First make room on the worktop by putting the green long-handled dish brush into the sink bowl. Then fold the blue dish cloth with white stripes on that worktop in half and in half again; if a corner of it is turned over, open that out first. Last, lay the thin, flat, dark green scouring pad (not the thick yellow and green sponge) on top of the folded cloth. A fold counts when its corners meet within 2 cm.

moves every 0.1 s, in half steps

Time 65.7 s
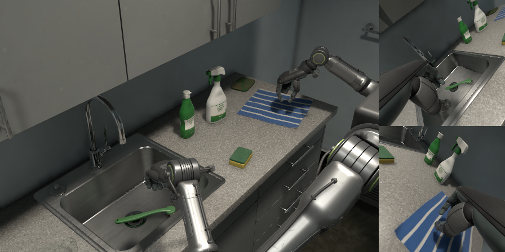C533 R607734663498600501402497522009t518536648i518575649m508552589r488548579l475547571e702712621 L478721498492598515547517413044t518475648i525414649m505414649r485413645l467410630e518711395

R487510560500530500500
R484512571500536500500
R483514578500540500500
R482514582501542499500
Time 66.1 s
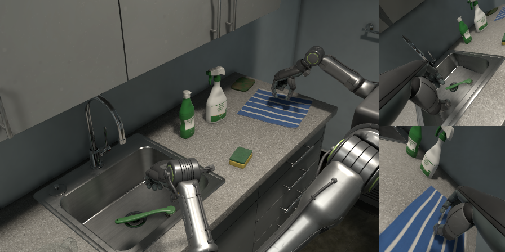C533 R604737675498600500410498543020t518529648i518582649m508552589r488548579l475547571e695712622 L478721498492598515547517413044t518475648i525414649m505414649r485413645l467410630e518711395

R482514582501544499500
R482514582503544500500
R482514582503544500500
R482514582503544500500
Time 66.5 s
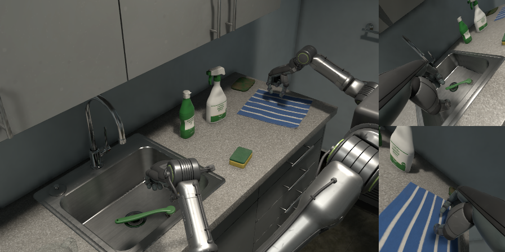C533 R601740690499600500424499565020t518529648i518582649m508552589r488548579l475547571e685712624 L478721498492598515547517413044t518475648i525414649m505414649r485413645l467410630e518711395

R480512584501544499500
R480514584501544499500
R480514584501542499500
R482514582503542500500
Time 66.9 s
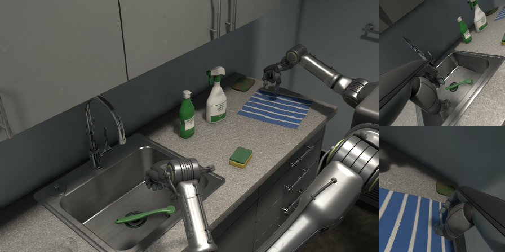C533 R597743703499600499441500581020t518529648i518582649m508552589r488548579l475547571e672708626 L478721498492598515547517413044t518475648i525414649m505414649r485413645l467410630e518711394

R483514581504542499500
R484514574504542499500
R486518561504536499500
R488522547503526500500
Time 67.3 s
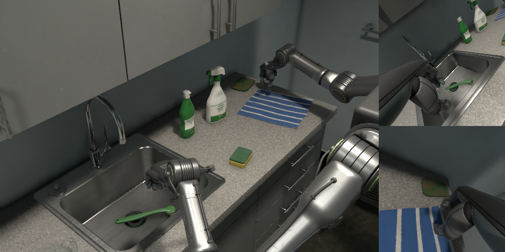C533 R594746719499600499466501594020t518529648i518582649m508552589r488548579l475547571e658701629 L478721498492598515547517413044t518475648i525414649m505414649r485413645l467410630e518711394

R492528534503516500500
R493532524
R496536518
R499534513
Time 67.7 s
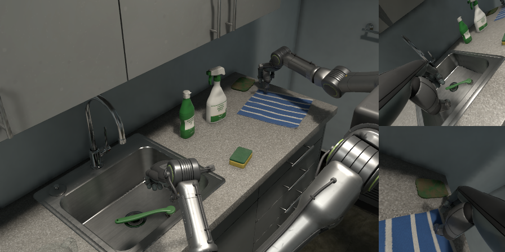C533 R592752725500600499472500596020t518529648i518582649m508552589r488548579l475547571e650695629 L478721498492598515547517413044t518475648i525414649m505414649r485413645l467410630e518711394

R499528507
R499516501
hold
R503504497i500501500
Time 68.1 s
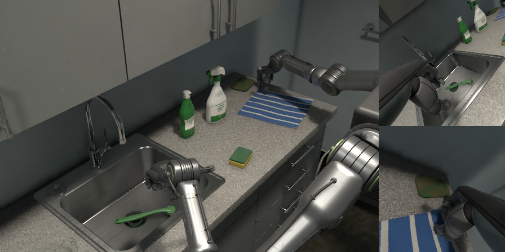C533 R592755726500600500472500596020t518528648i518582649m508552589r488548579l475547571e647693629 L478721498492598515547517413044t518475648i525414649m505414649r485413645l467410630e518711394

hold
Ri500501500
Rt501503500i500499500
Rt501506500i500496500
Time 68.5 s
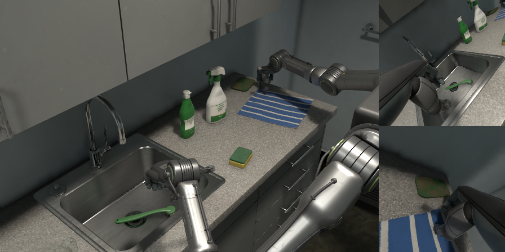C533 R592755726500600500472500596021t517528648i518582649m508552589r488548579l475547571e647693630 L478721498492598515547517413044t518475648i525414649m505414649r485413645l467410630e518711394

hold
Rt500506500i500496500
Rt500505500i500496500
Rt500505500i500496500
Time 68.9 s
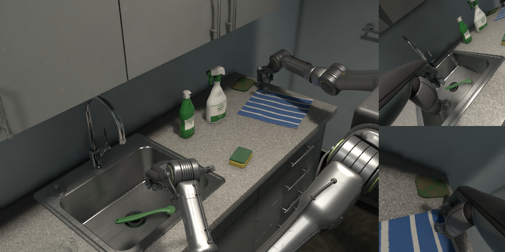C533 R592755726500600500472500596013t518533649i518577649m508552589r488548579l475547571e647693630 L478721498492598515547517413044t518475648i525414649m505414649r485413645l467410630e518711394

Rt500506500i500495500
Rt500507499i500495500 L503498500
Rt500507499i500495500
Rt500507499i500495500
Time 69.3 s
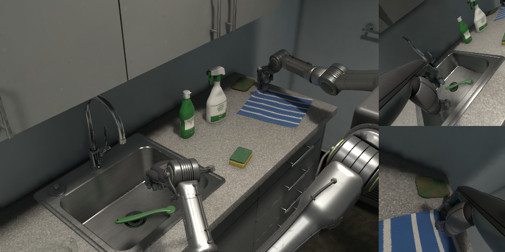C533 R591755726500600500472499596004t518539648i518572649m508552589r488548579l475547571e647693630 L478721498492598515547517413044t518475648i525414649m505414649r485413645l467410630e518711394

Ri500495500
Rt500504500i501494500
Rt500503500i501494500
Rt500504500i501493499
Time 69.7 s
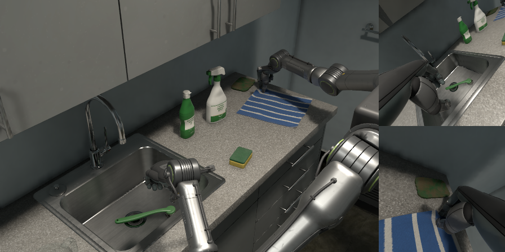C533 R591755726499600501472499596000t518544648i519567650m508552589r488548579l475547571e647693630 L478721498492598515547517413044t518475648i525414649m505414649r485413645l467410630e518711394

Rt500504500i501493499
Rt500504500i501493499
Rt500505500i501494499
Rt500506499i501493498
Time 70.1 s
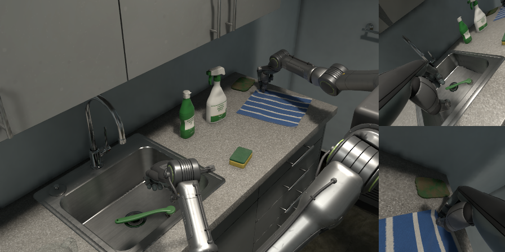C533 R591755726499600501472499596000t518546649i519564650m508552589r488548579l475547571e647693629 L478721498492598515547517413044t518475648i525414649m505414649r485413645l467410630e518711394

Rt501504499i501495499
Rt501509497i502489497m500500498r500500498l500500498
Rt502514495i503484494m500500496r500500496l501500497
Rt502516495i503483494
Rm500500496r500500496l501501497
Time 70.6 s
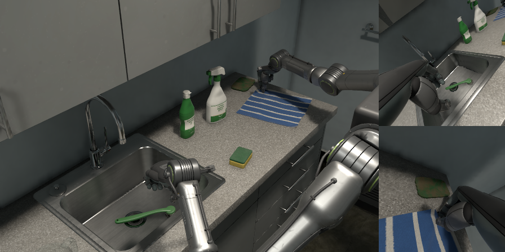C533 R592755726500600501472499596000t518546649i520563650m508552585r488548576l475547569e647693630 L478721498492598515547517413044t518475648i525414649m505414649r485413645l467410630e518711394

Rm500500496r500500497l501501497
Rm500500496r500500497
Rt501516494m500500496r500500497l500500497
Rm500500496r500501497
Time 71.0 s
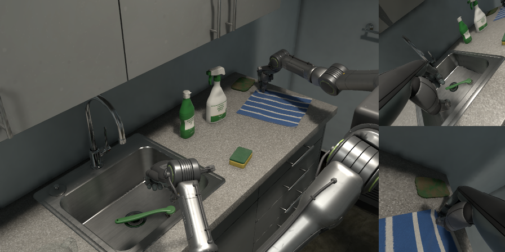C533 R592755726500600501472499596000t519546649i521563650m508552580r488548572l475548565e647693630 L478721498492598515547517413044t518475648i525414649m505414649r485413645l467410630e518711394

Rm500500496r500501497l500500497
R503502494m500500497r500501497l500501497
R507488490500496500500m500501497r500501497
R514468486500490500500
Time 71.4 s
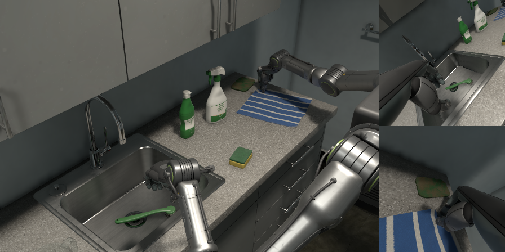C533 R592755726500600501471499596000t519546649i521563650m508552576r489549568l474548562e648694629 L478722498492598515547517413044t518475648i525414649m505414649r485413645l467410630e518711394

R524442481500482500500m500502498r499501498l500501499
R528424477500476500500r499502499
R535422473500472500500l500501499
R538430470497470500500r500502499
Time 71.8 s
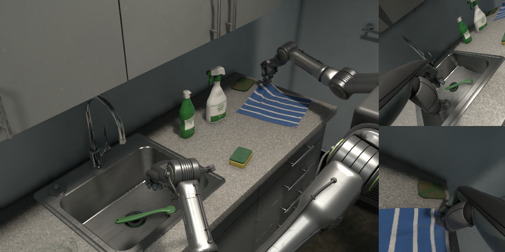C533 R597743722500600502458499591000t519546649i521563650m508554574r488551567l474550561e659698630 L478721498492598515547517413044t518475648i525414649m505414649r485413645l467410630e518711394

R541442472497464500500
R539452474497460500500
R542462474497456500500
R543466472499456501500
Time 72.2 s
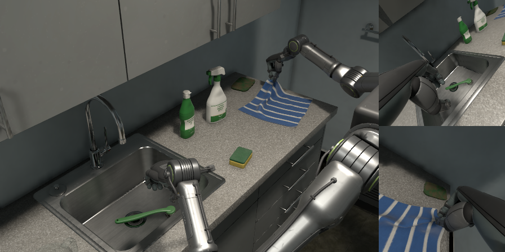C533 R603735717500600501437499578000t519546649i522562650m508554574r488552566l474550560e671698632 L478721498492598515547517413044t518475648i525414649m505414649r485413645l467410630e518711394

R546472472499456501500
R549478472499456501500
R550486471497456500500
R552494469497456500500
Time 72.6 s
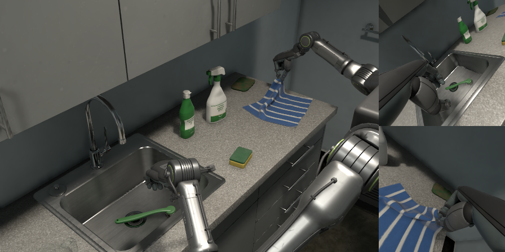C533 R611732713500600501419500559000t519546649i522562650m508554574r488552566l474550560e683696633 L478721498492598515547517413044t518475648i525414649m505414649r485413645l467410630e518711394

R555506469499456501500
R559518468499456501500
R559528468499456501500
R559534468500458500500
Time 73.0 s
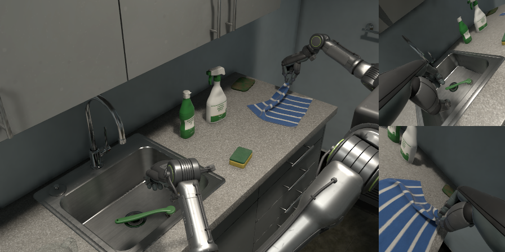C533 R621736707500600501406499535000t518546649i522562650m508554574r488552566l474550560e693696633 L478721498492598515547517413044t518475648i525414649m505414649r485413645l467410630e518711394

R553534471499462499500
R545528477499468499500
R532520481497476500500
R521512487499484501500
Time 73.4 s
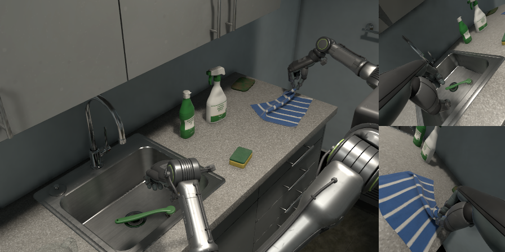C533 R628741703500600500402500517000t518546649i522562650m508554574r488552566l474550560e699696632 L478721498492598515547517413044t518475648i525414649m505414649r485413645l467410630e518711394

hold
hold
hold
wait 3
R508510491500498500500
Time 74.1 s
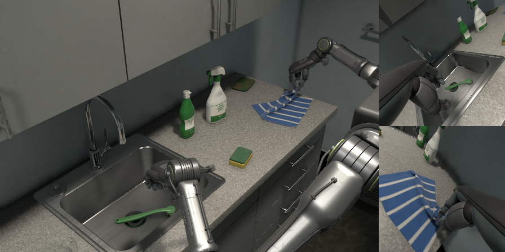C533 R629742703500600500401500515000t518546649i522562650m508554574r488552566l474550560e699696632 L478721498492598515547517413044t518475648i525414649m505414649r485413645l467410630e518711395

R515522487500496500500
R522534483500494500500
R524536484500492500500
R525538483500492500500
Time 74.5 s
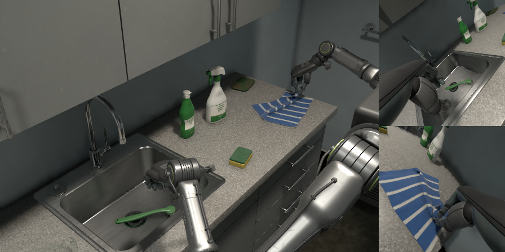C533 R632747701500600500401500512000t518546649i522562650m508554574r488552566l474550560e702698630 L478721498492598515547517413044t518475648i525414649m505414649r485413645l467410630e518711394

R524538481500492500500
R521532484500492500500
R515522487
R508510491
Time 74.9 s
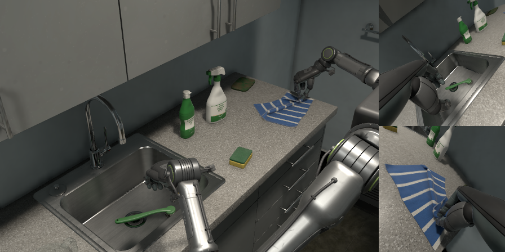C533 R636753699500600500400500507000t518546649i522562650m508554574r488552566l474550560e704701628 L478721498492598515547517413044t518475648i525414649m505414649r485413645l467410630e518711394

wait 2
R501498499
hold
R501498499t501516495i501484494
Rt500508497i499492497m500499503r500499502l501499502
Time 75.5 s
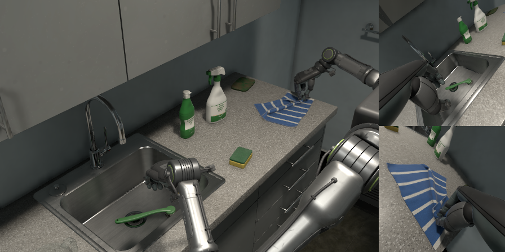C533 R636754698500600500400500507000t518546649i521562650m508554574r488552566l474550560e704701628 L478721498492598515547517413044t518475648i525414649m505414649r485413645l467410630e518711395

Rt500494499i498508500m500499507r500498504l501498506
Rt500484500i497519500m500497510r500497510l500499507
Rt501482500i498524500m500500507r500498506l501498508
Ri499515499m500500503
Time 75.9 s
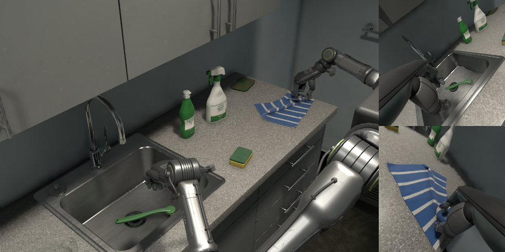C533 R636754698500600500400500507018t518531648i518582650m508552584r488548575l474547569e704701628 L478721498492598515547517413044t518475648i525414649m505414649r485413645l467410630e518711395

Rt500495500i500505499m500500503r500500502l501499503
Rm500500503r500500502
R500494497i500499500r500500502l500500501
R500478497m500500503r500500502
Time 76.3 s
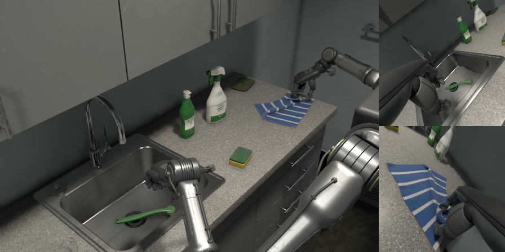C533 R636753698500600500400500507021t518529648i518583649m508552587r488548577l475547571e704701628 L478721498492598515547517413044t518475648i525414649m505414649r485413645l467410630e518711395

R497458497r500500502
R484440493500504500500
R462436488500508500500
R428452480500516500500
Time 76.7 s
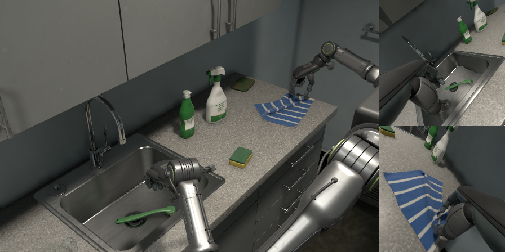C533 R632744697500600500401500510021t518529648i518583649m508552589r488548578l475547571e705698629 L479721498492598515547517413044t518475648i525414649m505414649r485413645l467410630e518711395

R399472472500522500500
R381490468500526500500
R376494467501528501500
R374494467501528501500
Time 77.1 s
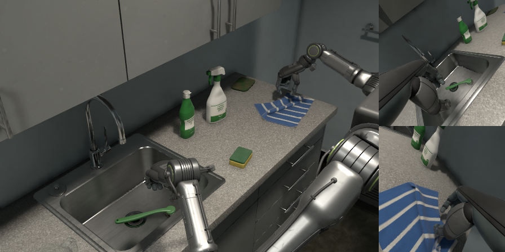C533 R611742692500600500403500526021t518529648i518583649m508552589r488548578l475547571e695704628 L478722498492599515547517413044t518475648i525414649m505414649r485413645l467410630e518711395

R378494465501528501500
R386494468501526501500
R403494473501522501500
R428496480500516500500
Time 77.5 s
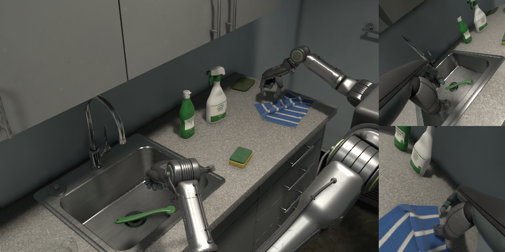C533 R592742687500600500409500540021t518529648i518583649m508552589r488548578l475547571e679710625 L478722498492599515547517413044t518475648i525414649m505414649r485413645l467410630e518711395

R453496485501510499500
R477498492501506499500
hold
hold
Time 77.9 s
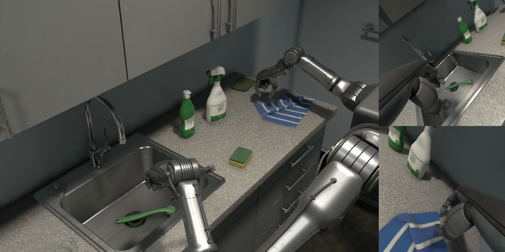C533 R587741686501600500410500544021t518529648i518583649m508552589r488548578l475547571e672711624 L478721498492598515547517413044t518475648i525414649m505414649r485413645l467410630e518711394

hold
R499506501500506503500
R494516503500510503500
R492528506500518500500
R490534507500524500500
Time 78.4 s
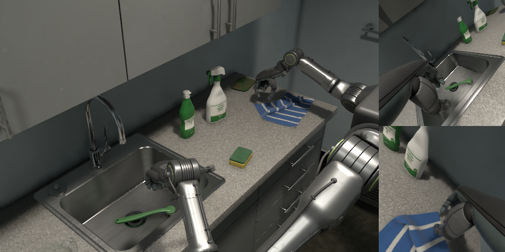C533 R586744687500600500413500549021t518529648i518583649m508552589r488548578l475547571e671713623 L478721498492598515547517413044t518475648i525414649m505414649r485413645l467410630e518711394

R492536509500524500500
R492534506501520501500
R496536504
R497536503
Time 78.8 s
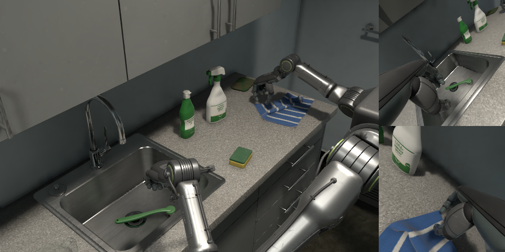C533 R584751688499600500419500559021t518529648i518583649m508552589r488548578l475547571e669716620 L478721498492598515547517413044t518475648i525414649m505414649r485413645l467410630e518711394

R500534500
R500526500
R503516500501500499500
hold
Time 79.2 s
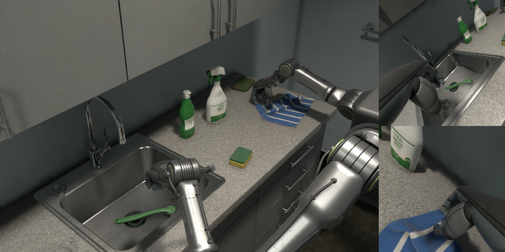C533 R584755689500600500420499559021t518528648i518583649m508552589r488548578l475547571e668717618 L478721498492598515547517413044t518475648i525414649m505414649r485413645l467410630e518711394

hold
Ri499500500
hold
Rt500503499i499499500
Rt500506500i500496501
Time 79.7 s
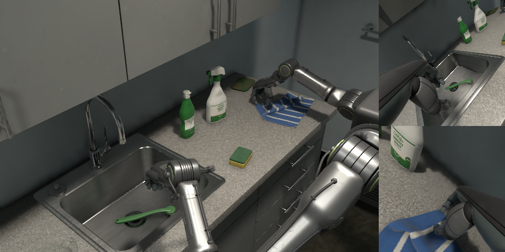C533 R584755689500600501420500559020t518529648i518582649m508552589r488548578l475547571e667717618 L478722498492598515547517413044t518475648i525414649m505414649r485413645l467410630e518711395

Ri500496500
Ri500495500
Rt500505500i501493500
hold
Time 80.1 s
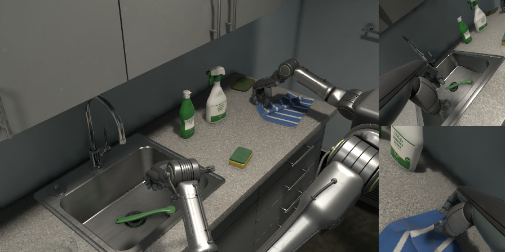C533 R584755689500600501420499559012t518535648i518577650m508552589r488548578l475547571e667717618 L478721498492598515547517413044t518475648i525414649m505414649r485413645l467410630e518711395

Rt500505500i501494500
Rt500505500i501493500
Rt500505500
Rt500506500i501494500
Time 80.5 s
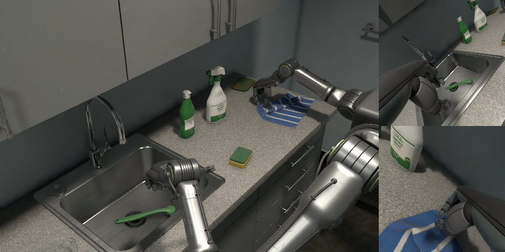C533 R584755689500600501420499560004t518539648i519571650m508552589r488548578l475547571e668717618 L478721498492598515547517413044t518475648i525414649m505414649r485413645l467410630e518711395

Rt500506500i501493500
Rt500506500
Rt500506499i501493499
Rt500506499i501493498
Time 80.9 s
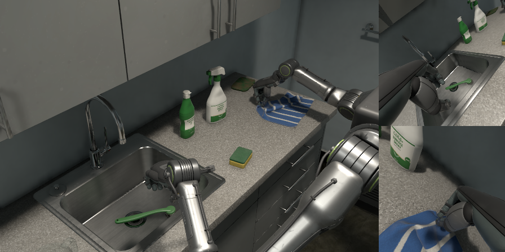C533 R584755689500600501420499560000t518546648i520563650m508552589r488548578l475547571e668717618 L478721498492598515547517413044t518475648i525414649m505414649r485413645l467410630e518711395

Rt500506500
Ri500499500
Rt500503499i500498500
Rt500508497i501491498m500500498r500500499l500500499
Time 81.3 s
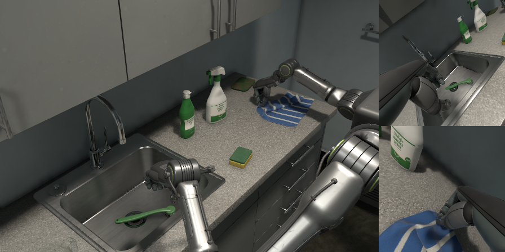C533 R584755689500600501420499560000t518547649i520564650m508552589r488548578l475547571e667717618 L478721498492598515547517413044t518475648i525414649m505414649r485413645l467410630e518711395

Rt501514495i502485495m500499496r500500496l501500497
Rt501517494i502483494
Ri503484494m500500496r500500496l501501497
Rm500500496r500500497l501501497
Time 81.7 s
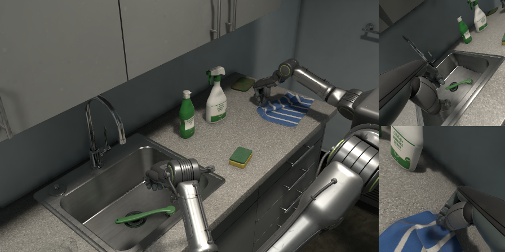C533 R584755689500600501420500560000t518547649i520562650m508551584r488548574l475547567e667717618 L478721498492598515547517413044t518475648i525414649m505414649r485413645l467410630e518711395

Rm500500496r500500497
Ri502484494m500500496r500500497l500500497
Rt501517494m500500496r500501497l500500497
Rm500500496r500501497
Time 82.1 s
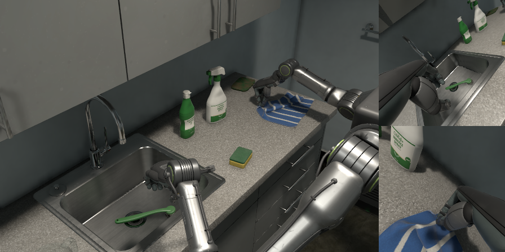C533 R584755689500600501420500560000t518547649i520562650m508551579r489549570l475548564e667717618 L478721498492598515547517413044t518475648i525414649m505414649r485413645l467410630e518711395

Rm500500497r499501497l500501497
R507496496m500501497r499501497
R510478490
R515456484m500502499r500502499l500501499
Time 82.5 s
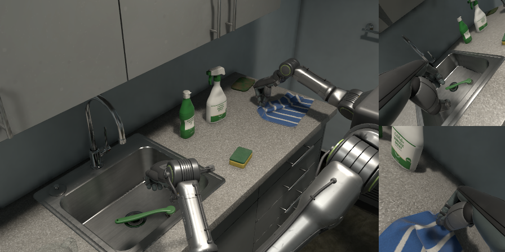C533 R585754688500600501420500560000t518547649i520562650m508552575r488549567l474549561e668717618 L478722498492599515547517413044t518475648i525414649m505414649r485413645l467410630e518711395

R521436478m500502499r500502499
R525434474500506500500
R528440471499514501500
R533450468499524501500
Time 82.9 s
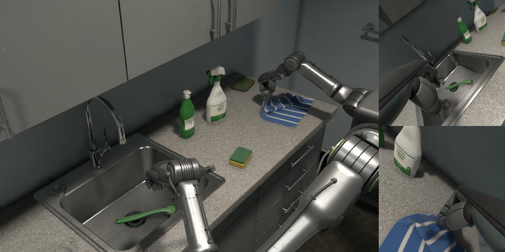C533 R588744684500600501422499562000t518547649i520562650m508554575r488551567l474549561e674717620 L478721498492598515547517413044t518475648i525414649m505414649r485413645l467410630e518711394

R539458463497534500500
R543466458499542499500
R546470455499546499500
R547482451500546500500
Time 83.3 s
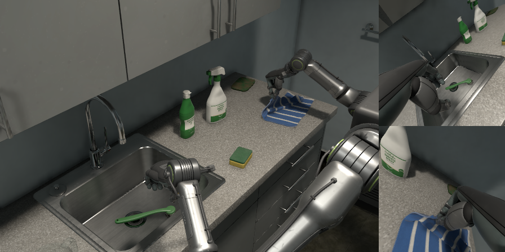C533 R596737676499600501441499581000t518547649i520562650m508554575r488551567l474549561e679720617 L478721498492598515547517413044t518475648i525414649m505414649r485413645l467410630e518711394

R547492445500546500500
R547506443499544499500
R544516440499544499500
R541526443499540499500
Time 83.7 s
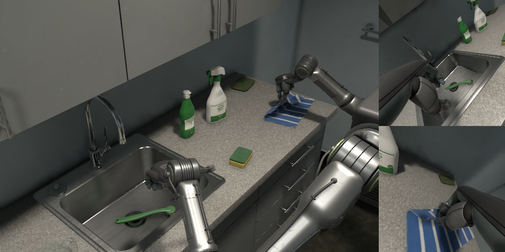C533 R604738666499600501465499594000t518547649i520561650m508554575r488551567l474549561e682726611 L478721498492598515547517413044t518475648i525414649m505414649r485413645l467410630e518711394

R537530444499536499500
R530524454499530499500
R523518467499522499500
R514510480499514499500
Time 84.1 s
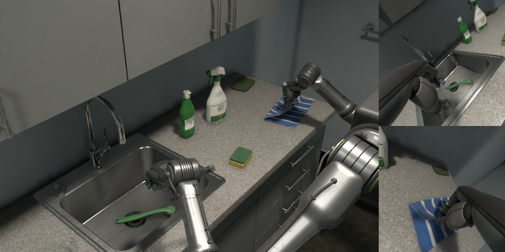C533 R609742659499600501481499598000t518547649i520561650m508554575r488551567l474549561e682733603 L478721498492598515547517413044t518475648i525414649m505414649r485413645l467410630e518711395

hold
R504502496
hold
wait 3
R503508494
